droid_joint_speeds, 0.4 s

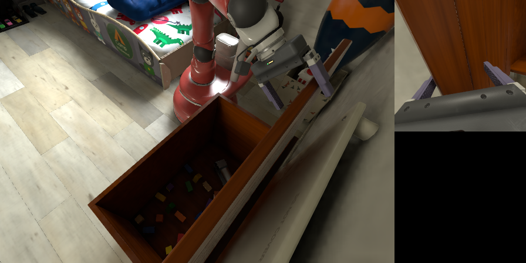R joints -17 20 44 67 21 51 48, 392 538 845, 1 83 -56, -1 -56 -83, 106. Torso joints 105. Camera 772 548 1150, -42 -33 -84, -66 75 4

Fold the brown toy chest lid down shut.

[0.43, -0.28, 0.08, 0.33, 0.35, 0.12, -0.31, 0.29, -0.001]
